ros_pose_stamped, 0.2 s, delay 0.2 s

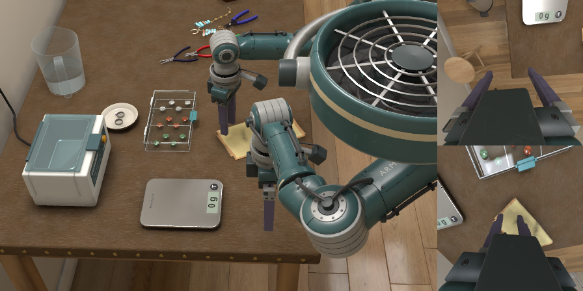R 386 -192 59, 0 0 -100, -37 -93 0, 31. L 290 129 161, 0 0 -100, 0 -100 0, 80. Camera 304 817 1046, 7 -69 -72, -100 -6 -4
right_pose: {position: {x: 0.3865, y: -0.1923, z: 0.0587}, orientation: {x: -0.982, y: 0.188, z: 0.001, w: 0.001}}
right_gripper: {position: 0.0310}
left_pose: {position: {x: 0.2903, y: 0.1291, z: 0.1606}, orientation: {x: -1.000, y: 0.000, z: 0.000, w: 0.000}}
left_gripper: {position: 0.0800}

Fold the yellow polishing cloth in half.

right_pose: {position: {x: 0.3875, y: -0.1848, z: 0.0524}, orientation: {x: -0.942, y: 0.335, z: 0.001, w: 0.002}}
